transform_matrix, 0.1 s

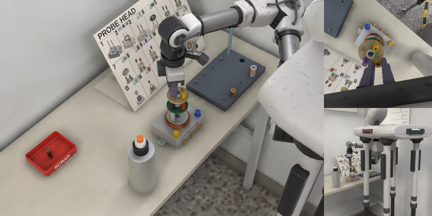R 598 65 201, 0 0 -100, -81 59 -1, 17. Base. Camera -97 766 1258, 48 -45 -76, -70 -72 -1
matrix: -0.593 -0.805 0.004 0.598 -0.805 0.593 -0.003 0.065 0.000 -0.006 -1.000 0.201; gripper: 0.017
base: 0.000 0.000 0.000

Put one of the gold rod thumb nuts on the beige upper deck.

matrix: -0.593 -0.805 0.004 0.598 -0.805 0.593 -0.004 0.065 0.001 -0.005 -1.000 0.197; gripper: 0.011
